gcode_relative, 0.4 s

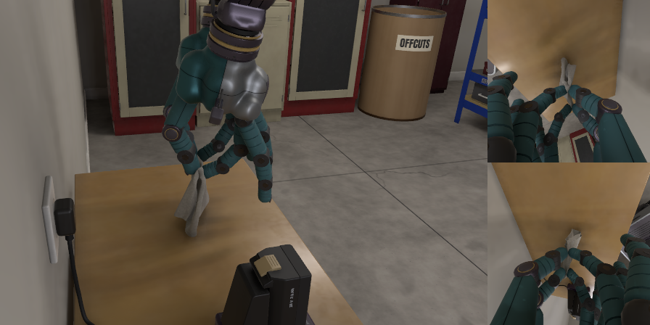R 755 211 997, 4 28 -96, -72 -65 -22, 0, tips 0 -17 233, 37 129 230, 0 11 236, -37 129 230. L 708 280 1000, 29 -6 -96, 86 45 23, 1, tips 0 14 233, 37 -128 230, 0 -15 235, -37 -128 230. Camera 271 975 1389, 41 -81 -42, -88 -46 4

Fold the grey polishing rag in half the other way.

T2 G91 G1 X0.0 Y0.0 Z0.0 A0.0 B0.0 C0.0 S0.0
